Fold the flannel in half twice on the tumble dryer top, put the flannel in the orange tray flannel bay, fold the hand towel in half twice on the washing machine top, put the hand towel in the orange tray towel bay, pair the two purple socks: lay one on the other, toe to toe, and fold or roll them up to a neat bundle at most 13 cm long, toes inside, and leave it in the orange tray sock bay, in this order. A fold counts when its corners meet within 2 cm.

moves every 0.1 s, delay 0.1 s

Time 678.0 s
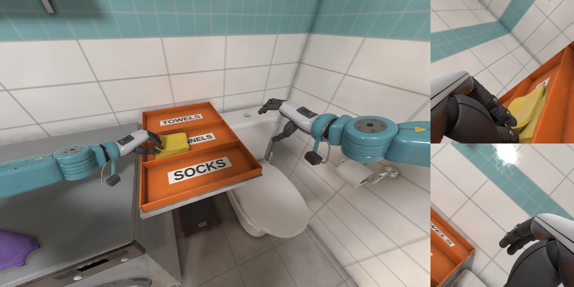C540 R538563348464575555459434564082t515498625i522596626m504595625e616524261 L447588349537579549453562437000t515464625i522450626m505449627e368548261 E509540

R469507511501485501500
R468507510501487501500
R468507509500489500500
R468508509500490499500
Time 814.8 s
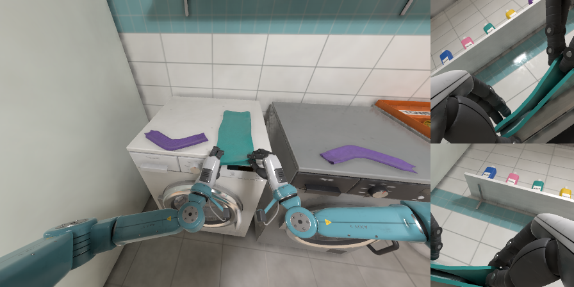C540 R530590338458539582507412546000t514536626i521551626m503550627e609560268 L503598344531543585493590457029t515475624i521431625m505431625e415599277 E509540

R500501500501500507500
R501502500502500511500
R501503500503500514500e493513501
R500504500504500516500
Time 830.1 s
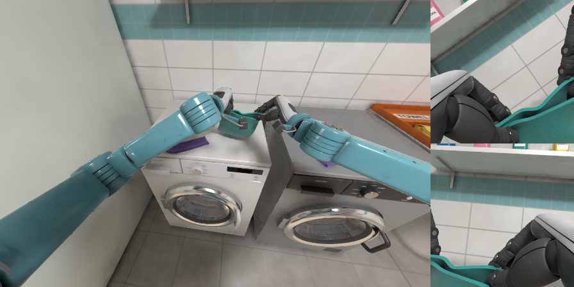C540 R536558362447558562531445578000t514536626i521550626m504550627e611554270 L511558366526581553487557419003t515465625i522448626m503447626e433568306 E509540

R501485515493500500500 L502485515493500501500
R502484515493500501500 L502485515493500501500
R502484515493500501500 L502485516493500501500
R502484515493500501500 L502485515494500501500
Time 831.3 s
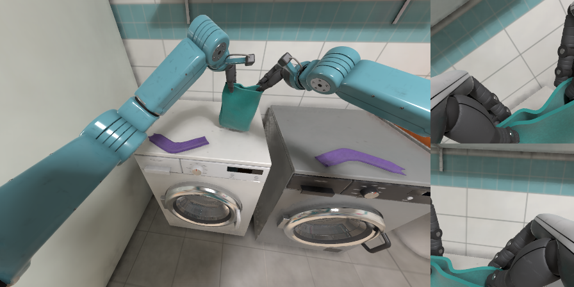C540 R538542377445570545532468589000t513535626i521550626m504550627e602534279 L514543381523593530485533407003t515466626i522448626m503448626e447546310 E509540

hold
hold
hold
hold
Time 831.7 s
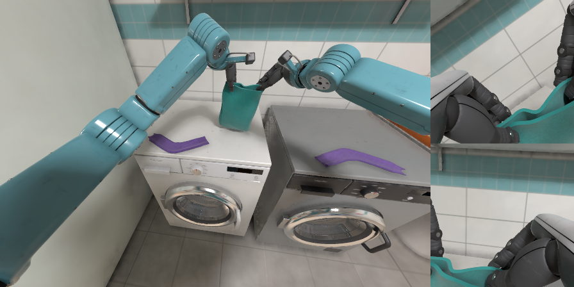C540 R538542378445570545532468589000t513535626i521550626m504550627e602534279 L514543382523593530485534407003t515466626i522448626m503448626e447546310 E509540

R499500499 L500500499 B501500500
R499500497 L499500497 B503500500
R499501496 L498500496 B505499500
R499501494 L498501495 B506499500
R499500493 L499500493 B507499500
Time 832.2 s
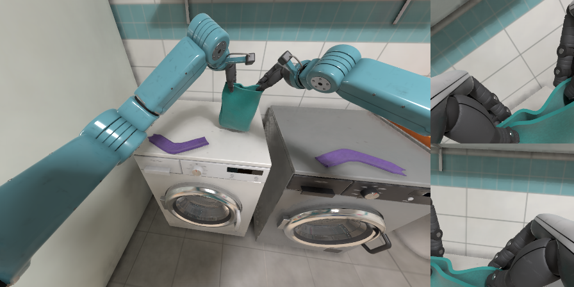C540 R537542376445570545532467589000t513535626i521550626m504550627e603534278 L513543380522593530485534407003t515466626i522448626m503448626e446547311 E509540

R497499491 L498500491 B509499500
R497500490 L497500490 B510499500
R497501489 L497501489 B511499500
R497500488 L496500488 B512499500
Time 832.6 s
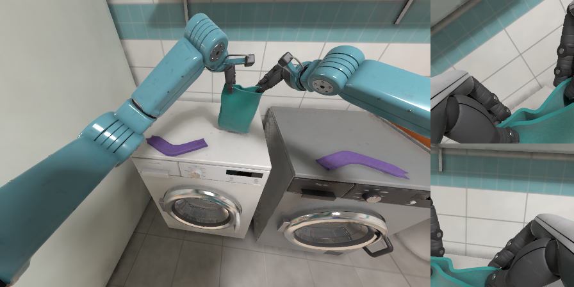C540 R536542372445570546532468589000t513535626i521550626m504550627e604534277 L512543376523593530485534407003t515466626i522448626m503448626e444549311 E509540

R496499487 L496499487e491501500 B513498500
R496500486 L496500486 B514498500
R496500485 L497500485 B515498500
R496501485 L496501485 B515498500
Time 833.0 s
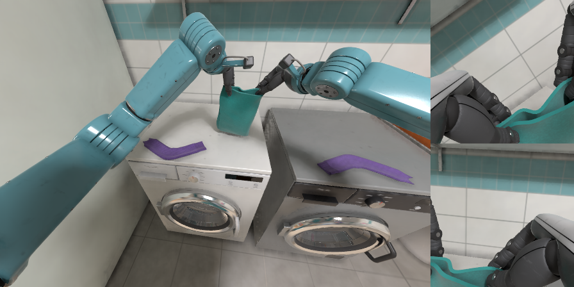C540 R535542367445570546532467589000t513535626i521550626m504550627e607535276 L511543371523593530485534407003t515466626i522448626m503448626e441550311 E509540

R496501485 L496500485 B516498500
R496500484 L495500484 B516498500
R495500484e505496495 L495500484 B516498500
R495500484 L496500484 B516498500
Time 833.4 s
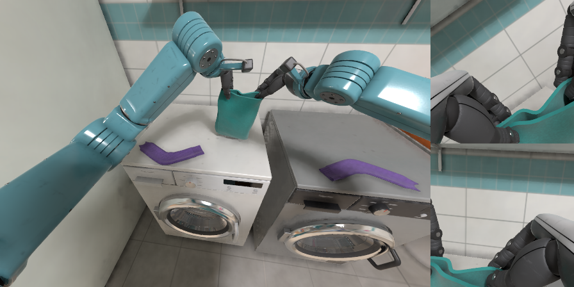C540 R533542360445570546532467589000t513535626i521550626m504550627e609535274 L509543364523593530485534407003t515466626i522448626m503448626e438552311 E509540

R495499484 L496499483 B516499500
R496500484 L496500484 B516499500
R496500485 L495500485 B516498500
R496500485 L496500486 B515498500
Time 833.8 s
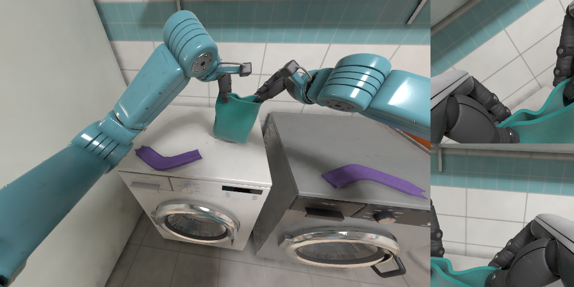C540 R531542353445570546532467589000t513535626i521550626m504550627e611534272 L507543357523593530485534407003t515466626i522448626m503448626e437553311 E509540

R496500486 L497500486 B514498500
R496500486 L496500486 B513498500
R496500488 L496500487 B512499500
R497500489 L497500489 B511499500
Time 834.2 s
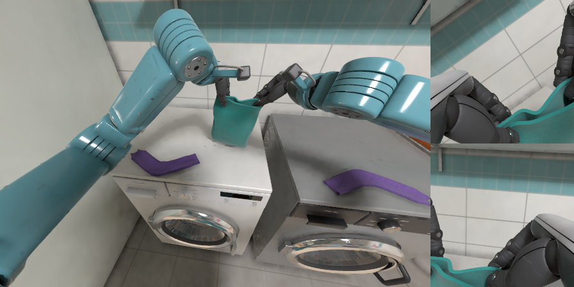C540 R529542347445570546532467589000t513535626i521550626m504550627e612535271 L505543351523593530485534407003t515466626i522448626m503448626e435555310 E509540

R497500490 L497500491 B510499500
R498500491 L498500491 B509499500
R498500493 L499499492 B508499500
R498500494 L498500494 B506499500
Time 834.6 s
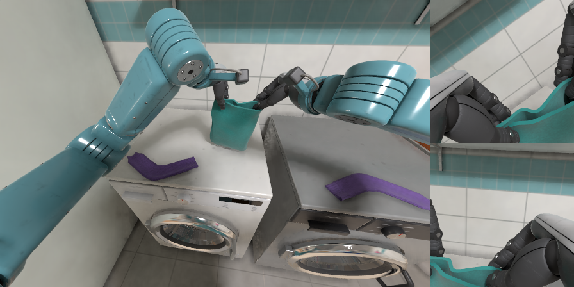C540 R528542343445570546532468589000t513535626i521550626m504550627e612535270 L504543347523593530485534407003t515466626i522448626m503448626e435555310 E509540

R499500496 L498500496 B504499500
R499499497 L499500497 B503500500
L500499498
R499500499
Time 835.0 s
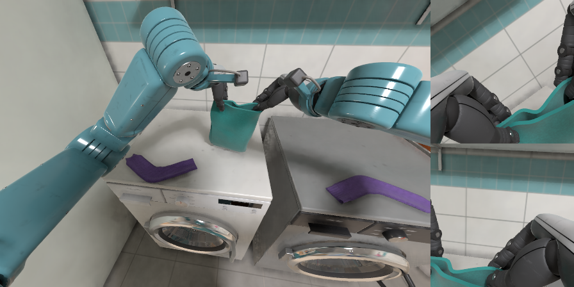C540 R528542342445570546532468589000t513535626i521550626m504550627e612534270 L504543346523593530485534407003t515466626i522448626m503448626e434555310 E509540

Re501496499
Le498498500
hold
hold
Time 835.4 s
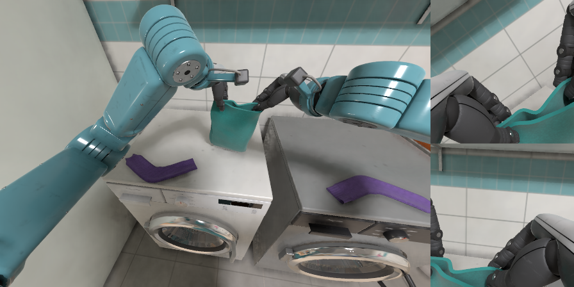C540 R528542341445570546532468589000t513535626i521550626m504550627e612533269 L504543345522593530485534407003t515466626i522448626m503448626e434554310 E509540

L500501500
hold
hold
hold
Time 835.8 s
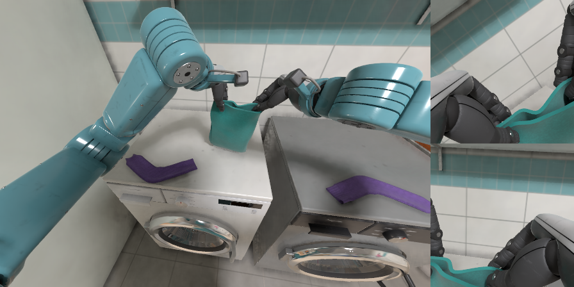C540 R528542341445570545532468589000t513535626i521550626m504550627e612533269 L504543345523593530485534407003t515466626i522448626m503448626e434555310 E509540

hold
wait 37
R500498502 L500498502
R501496504499500500500 L500496503499500500500
R501494506498500500500 L501493506498500500500
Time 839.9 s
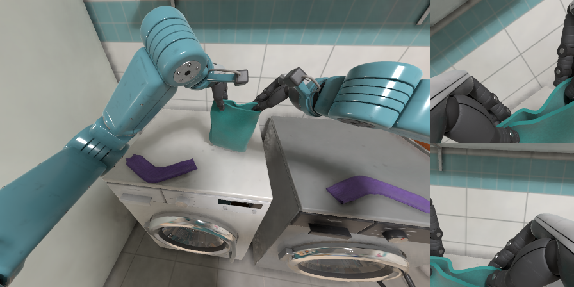C540 R528541342445570545532468589000t513535626i521550626m504550627e612533270 L504542346523593530485533407003t515466626i522448626m503448626e434554310 E509540

R501492508497500500500 L501491508497500501500
R501490510497500501500 L501490511497500501500
R502489512497500501500 L501488512497500500500
R502488512497500500500 L502488512497500500500
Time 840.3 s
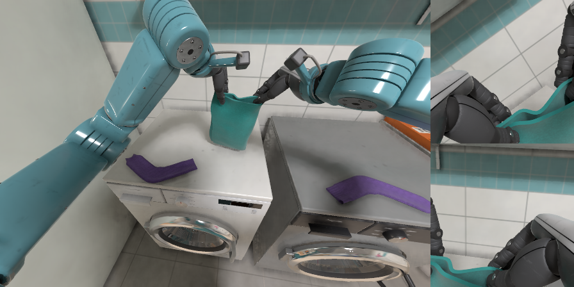C540 R528538346444571542532472591000t513535626i521550626m504550627e610530271 L504538350522594525485529405003t515466626i522449626m503448626e437550311 E509540

R502487512497500500500 L502487512497500501500
R502487512496500501500 L501487513497500501500e502481501
R502488512496500501500 L500487513496500500500e499477501
R502487512496500501500 L500488514496500500500
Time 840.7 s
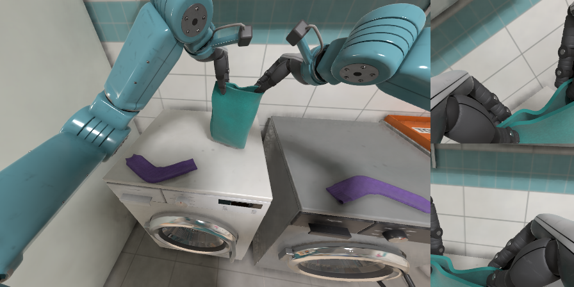C540 R529532351443573538532478592000t513535626i521550626m504550627e607527273 L505533356521596520485524404003t515466626i522449626m503448626e438542311 E509540

R501487512496500500500 L500488514496500500500e502479500
R502487513496500500500 L501487513496500501500e501475499
R501487513496500501500 L500487513496500501500e501474498
R502487513497501501500 L500487513497500500500e503476497
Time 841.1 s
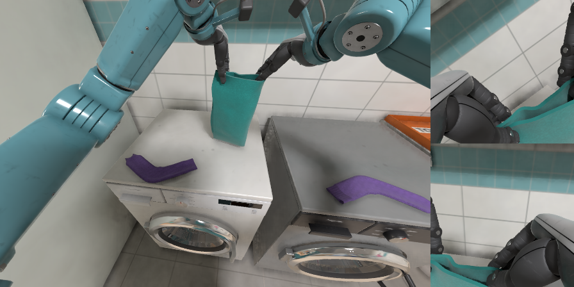C540 R529527356443575533532484593000t513535626i521550626m504550627e603523276 L505527361519597514484517403003t515466626i522449626m503448626e439532311 E509540

R502487513497501500500 L501486513497500500500
R501487513497500500500 L501487512497500500500
R501489513496500501500 L502489512497500500500
R501488513496500501500 L502489513497500501500
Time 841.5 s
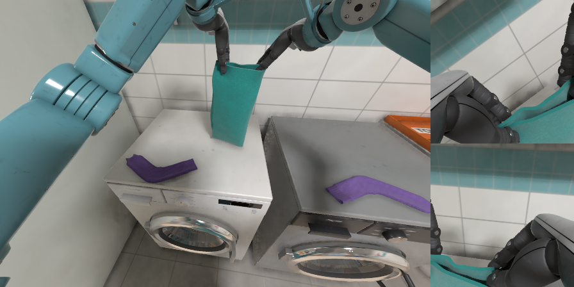C540 R530522362442576529533489594000t513535626i521550626m504550627e597520278 L505523366519598509484512402003t515466626i522449626m503448626e443525309 E509540

R501487512497500500500 L501488513496500501500
R501488510497500500500 L501488512497499500500
R501491509497500501500 L501490510497499500500
R501494507 L500493508
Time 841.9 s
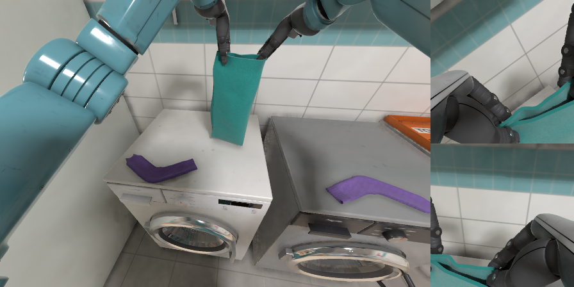C540 R530517366441577525533494594000t513535626i521550626m504550627e591517281 L506518371518598504485506401003t515466626i522449626m503448626e451517306 E509540

R501495505499501500500 L500495505499500500500
R500497503
R499499501499500500500 L500499501
hold
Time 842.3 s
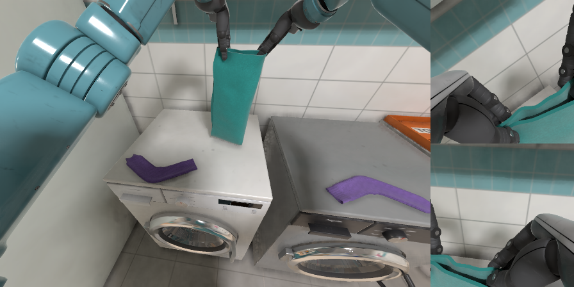C540 R531516368441577524533496594000t513535626i521550626m504550627e589516282 L506517373518598502485505401003t515466626i522449626m503448626e453514305 E509540

R500500500
hold
hold
hold
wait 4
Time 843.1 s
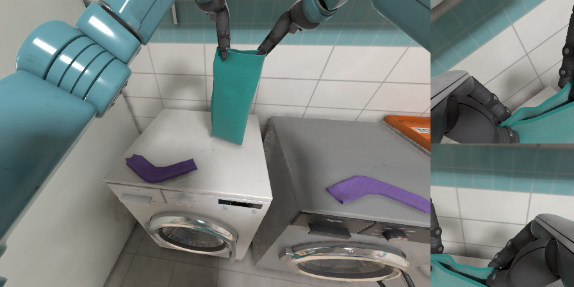C540 R530516368441577524533496594000t513535626i521550626m504550627e589516282 L506517373518598503485506401003t515466626i522449626m503448626e453514305 E509540

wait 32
R500501498501500500500 L499501497
R499502496 L498502495
R498503493501500500500 L497503492501500500500
R498504490501500500500 L497504489
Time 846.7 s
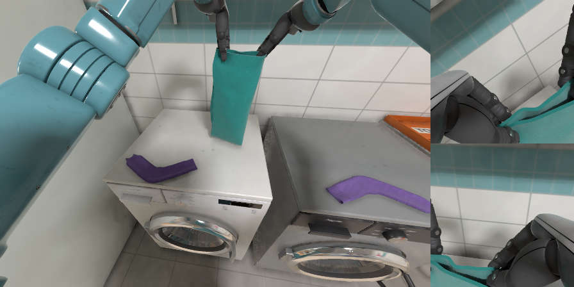C540 R530517366441577525533495594000t513535626i521550626m504550627e591517281 L505517371518598504485506401003t515466626i522449626m503448626e450516306 E509540

R498505487502500499500e513500493 L497506487501500500500
R498506485502500499500 L496507485502500500500
R498507484502500500500 L496508485e480509504
R498508485502500500500 L497507486501501500500
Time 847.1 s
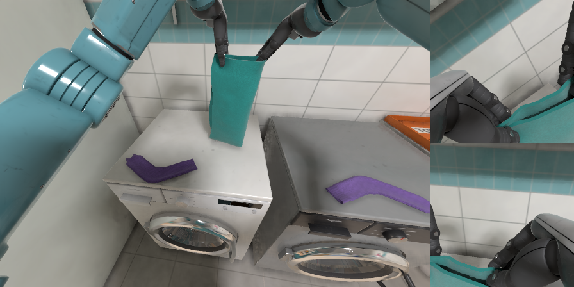C540 R529519360442577527533492594000t513536626i521550626m504550627e596518278 L504520365518598507485509402003t515466626i522449626m503448626e443522309 E509540

R498508486 L497508486501501500500e483505502
R497508485502500499500 L497509485502500500500
R497509486502500499500 L496509485502500500500
R497509486502500500500 L497509486
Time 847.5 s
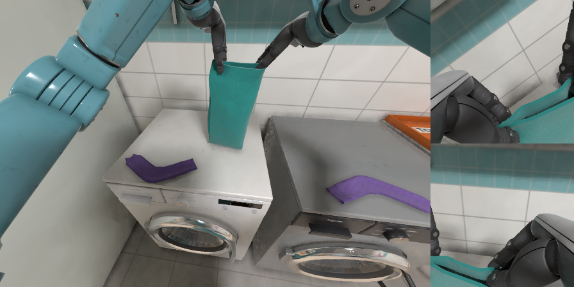C540 R528522354443576530533488593000t513536626i521550626m504550627e601519276 L502523358518598510484513402003t515466626i522449626m503448626e436525309 E509540

R498509487 L498509486501500499500
R498510487501499500500 L497509486502500500500
R497510487502499499500e508502494 L497511486
R497510487 L497511487501500500500
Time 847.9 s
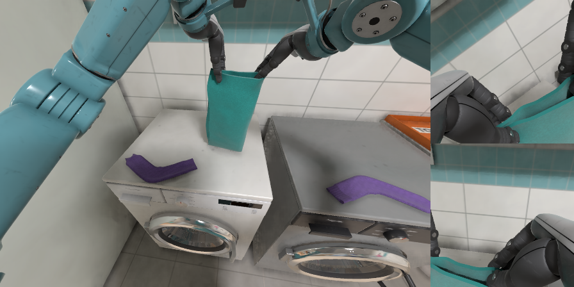C540 R527527349443576532533486593000t513536626i521550626m504550627e604522274 L501528353519598512484515402003t515466626i522449626m503448626e432529310 E509540

R497510487501500500500 L497511487501500499500
R498513487501500500500 L497512488501500500500
R497513488 L497512488501500500500
R497512487501500500500 L498512487501500500500
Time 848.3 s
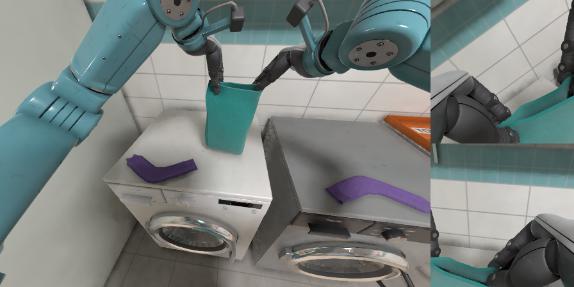C540 R526532343443575533533484593000t513536626i521550626m504550627e607524272 L500534348519597514485517403003t515466626i522449626m503448626e428534310 E509540

R497512487502500499500 L497512488501500500500
R498513488 L498512489501500500500e490504499
R499513490501500500500 L498512489501500500500e487500498
R499513490501500500500 L497512488501500500500
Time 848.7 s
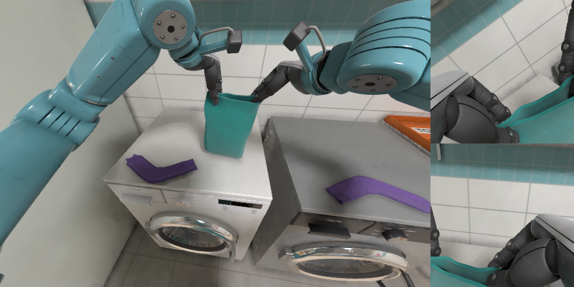C540 R525537338444575535533481592000t513536626i521550626m504550627e609527271 L499538343520597516485519403003t515466626i522449626m503448626e424536309 E509540

R498513489502500500500 L498513488501500500500
R498513489e504504497 L498514489501500500500
R498513490501500500500 L498513490502501499500
R498513489502500499500 L497513489
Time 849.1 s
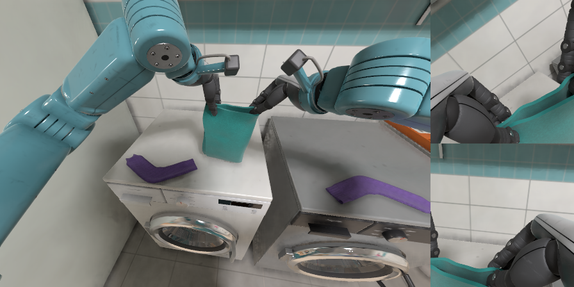C540 R524543334444574537533479592000t513536626i521550626m504550627e611529270 L498544338520596519485522404003t515466626i522449626m503448626e421540309 E509540

R498514489502499499500 L498513489502500500500
R498514489502499500500 L498513489
R499514489502500500500 L498513490502500500500
R498515490 L498514491e494505499
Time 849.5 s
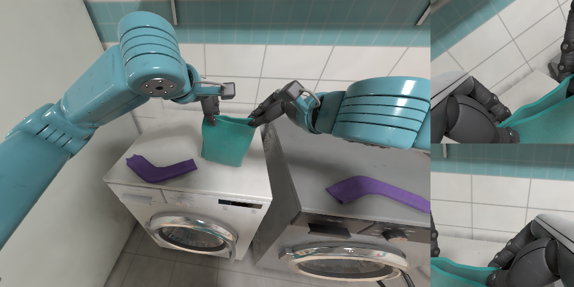C540 R523549329444573539533476591000t513536626i521550626m504550627e612533270 L497550334521595521485525404003t515466626i522449626m503448626e419543308 E509540

R498513492501500499500e501505500 L498513491501500500500
R499511493502500499500 L499511492501500500500
R499508494 L499508494501500500500
R499507496 L499506497501500500500
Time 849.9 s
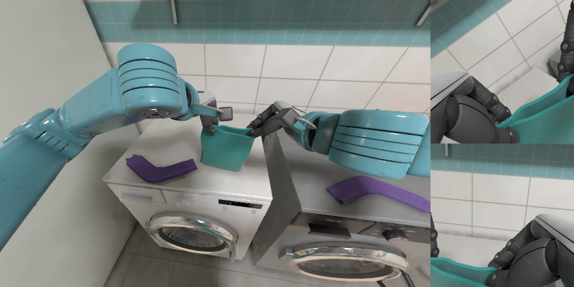C540 R523554326445572541533474591000t513536626i521550626m504550627e612535270 L497554330521595523485527405003t515466626i522449626m503448626e417545308 E509540

L499504499
R500501499
hold
hold
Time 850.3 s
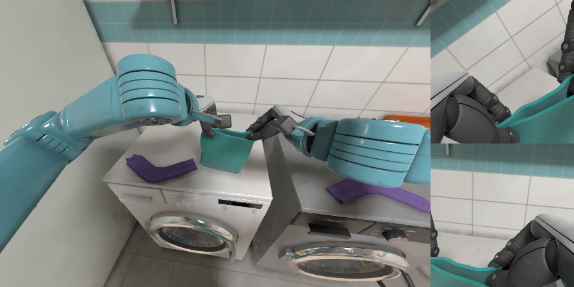C540 R522554326445572541533474591000t513536626i521550626m504550627e612536270 L497555330521595524485527405003t515466626i522449626m503448626e417546308 E509540

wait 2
R500500500
hold
R500500501 L500500501
R500500503 L500501503
R500501506499500501500 L500501505499500500500
R500501508498500501500 L500502508498500500500
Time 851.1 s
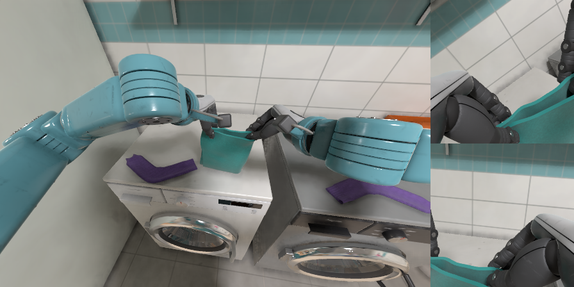C540 R522555327444572541533474591000t513536626i521550626m504550627e612536270 L497556331521595523485526405003t515466626i522449626m503448626e417546308 E509540

R500502510497500500500 L501503510497500500500
R500503512497500500500 L501504512497500500500
R499504513497500501500 L501504513497500500500
R499504513497500501500 L500504513497500501500
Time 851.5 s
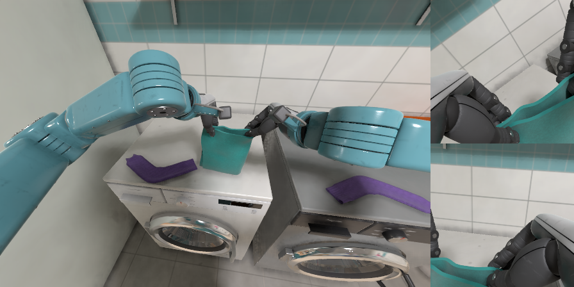C540 R522556332444574537533479592000t513536626i521550626m504550627e611536271 L497557336520596519485522404003t515466626i522449626m503448626e417547308 E509540

R499504512497499501500e497498503 L500505512497500501500
R500505512496499501500 L500505512497500500500
R500505513496500501500 L501505513497500500500
R499505512497500501500 L501505513497500500500
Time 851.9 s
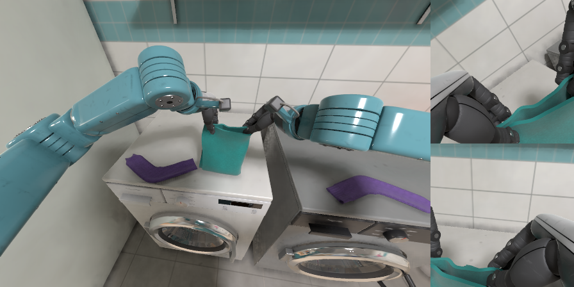C540 R522557337442575533533484593000t513536626i521550626m504550627e609536272 L497559341520597514485517403003t515466626i522449626m503448626e417547308 E509540

R499506512497500500500 L501506512497500500500
R500507512497500500500 L500506512497500500500
R500507512497500500500 L500507512497500500500
R500507512497500501500 L500508512498500501500
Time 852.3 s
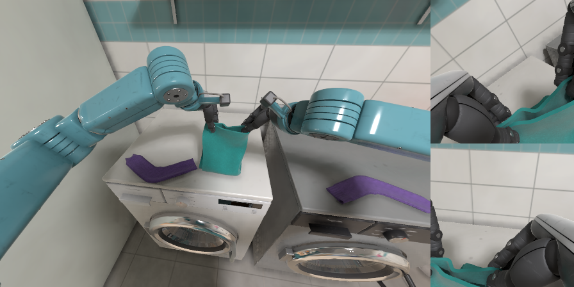C540 R521560342442576529533489594000t513536626i521550626m504550627e607537274 L497561346519598509485513402003t515466626i522449626m503448626e418548308 E509540

R499507512 L500508511498500501500
R500508511498500500500 L501509510498500500500
R500509510497501500500 L501509510498500500500
R501510510 L500509510498500500500
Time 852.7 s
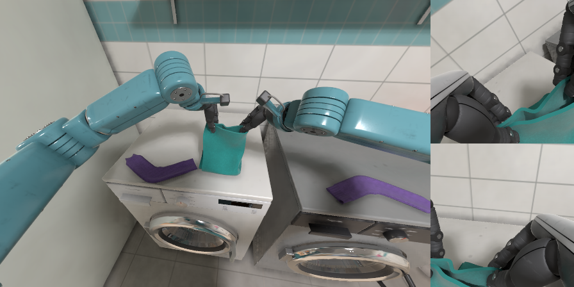C540 R521564346442577527533493594000t513536626i521550626m504550627e605538276 L498565350519598506485509402003t515466626i522449626m503448626e419550308 E509540

R500510510498500501500e497501502 L500509510497500500500
R500509509498500501500 L500510509
R501509508498500500500 L500509508498500501500
R501510507498500500500 L500508508498500501500
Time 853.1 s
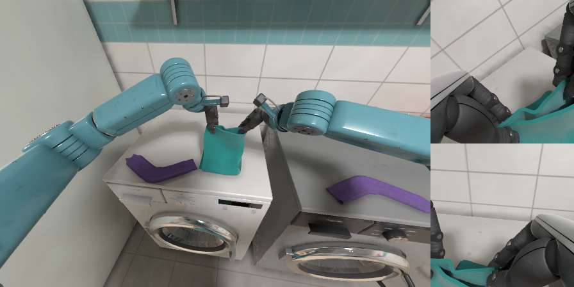C540 R522568350441577524533496594000t513536626i521550626m504550627e604540277 L498570354518598503484506401003t515466626i522449626m503448626e420552308 E509540

R500507506 L500506507
R500505504499500500500 L500505505499500500500
R500503502499500500500
L500501501
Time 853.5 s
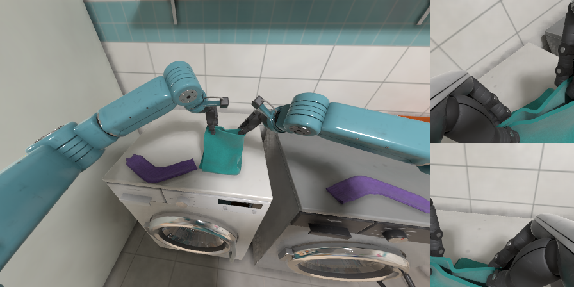C540 R522571352441578523533497594000t513536626i521550626m504550627e603541278 L498572356517598501484504401003t515466626i522449626m503448626e421552308 E509540

hold
hold
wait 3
R500501502 L500501501499500500500
R500502503499500500500 L500502503
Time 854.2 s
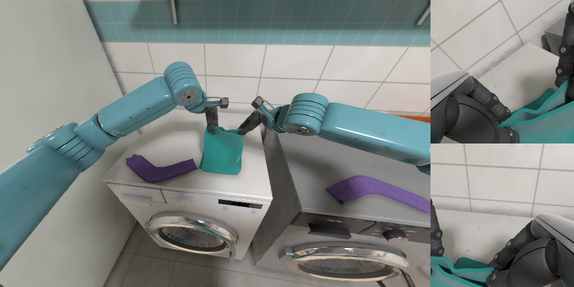C540 R522571353441578523533497594000t513536626i521550626m504550627e603541278 L497572357517598501485503401003t515466626i522449626m503448626e421552308 E509540

R500504505 L501504505498500500500
R500504506498501500500 L500505506498501500500
R501505507498501501500 L500505508498501500500
R500506508498501501500 L500505509498501500500
